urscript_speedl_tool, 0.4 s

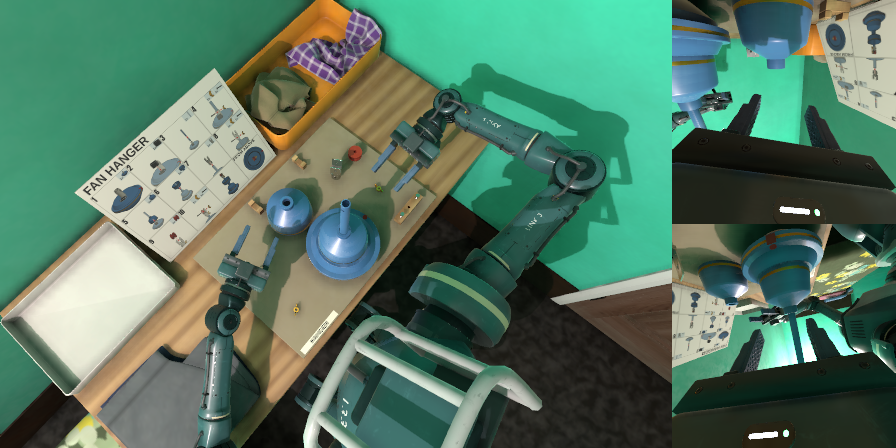R 123 857 386, -64 41 -65, 71 0 -70, 59. L -178 919 258, 34 7 94, -91 -24 35, 62. Base. Camera 1059, 0 95 30, 100 0 0

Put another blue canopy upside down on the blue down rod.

speedl(in_tool([0.000, 0.000, 0.000, 0.00, 0.00, 0.00]), a=5) # right
rq_move(117) # right
speedl(in_tool([0.045, -0.024, 0.118, 0.18, -0.02, -0.45]), a=5) # left
rq_move(111) # left
set_base([0.000, 0.000, 0.000])
